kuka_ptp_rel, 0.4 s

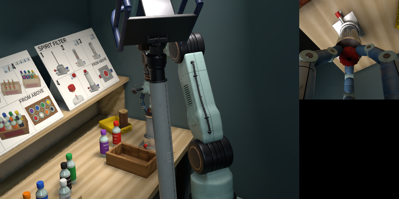R joints 9 13 94 2 63 20, 465 -68 180, 0 1 -100, 87 -49 -1, 27, tips 0 -21 146, 19 11 146, -18 11 146. Torso joints 230. Base. Camera -851 728 871, 79 -47 -38, -52 -86 -1

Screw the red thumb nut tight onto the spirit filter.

PTP_REL {A1 -0.14, A2 0.02, A3 -0.01, A4 -0.19, A5 -0.04, A6 47.43}
GRIP(12.0)
